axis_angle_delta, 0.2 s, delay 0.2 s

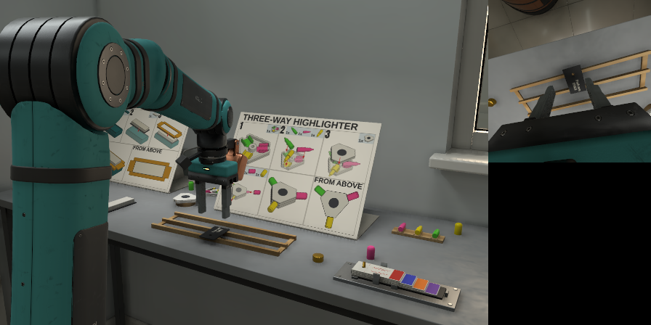R 581 367 79, 0 -1 -100, -28 96 -1, 58. Camera -53 -457 455, 64 73 -24, 75 -66 0

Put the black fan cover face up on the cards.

position: -0.5 1.3 -2.9; rotation: 0.13 0.05 0.99 3.4
